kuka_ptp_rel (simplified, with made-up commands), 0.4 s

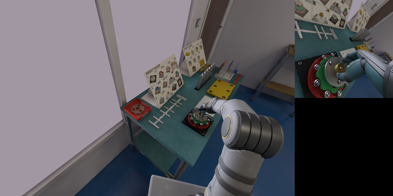R joints 6 26 -5 103 17 16 -18, 565 -70 888, -2 1 -100, 99 -11 -2, 25, tips 12 21 104, 21 58 106, 5 58 105. Torso joints 504. Base. Camera 21 176 1481, 72 15 -68, 20 -98 0

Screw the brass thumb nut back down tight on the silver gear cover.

PTP_REL {A1 -29.06, A2 16.09, A3 -30.11, A4 -9.92, A5 -10.01, A6 20.28, A7 57.97}
GRIP(9.8)
SET_thumb({thumb_x 1.6, thumb_y -0.1, thumb_z -0.2})
SET_index({index_x -0.9, index_y -0.8, index_z -0.6})
SET_middle({middle_x 0.3, middle_y -1.5, middle_z 0.0})
SET_torso({t1 -0.9})
